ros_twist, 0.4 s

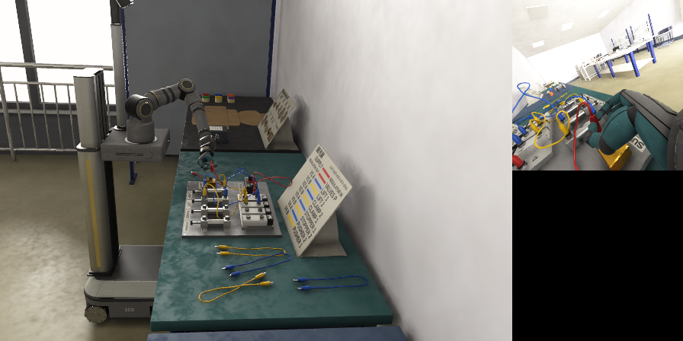R 410 -244 93, 58 -75 -33, -79 -61 0, 2, tips 17 28 91, 16 47 91, 6 38 53. Base. Camera 458 -2001 832, 8 92 -39, 100 -6 6

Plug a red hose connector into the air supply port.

twist: {linear: {x: 0.000, y: -0.001, z: -0.003}, angular: {x: 0.00, y: 0.00, z: 0.00}}
gripper: {position: 0.000}
thumb: {thumb_x: -0.001, thumb_y: -0.006, thumb_z: 0.004}
index: {index_x: -0.001, index_y: 0.005, index_z: 0.004}
middle: {middle_x: 0.000, middle_y: 0.000, middle_z: 0.000}
cmd_vel: {linear: {x: 0.000, y: 0.000}, angular: {z: 0.000}}
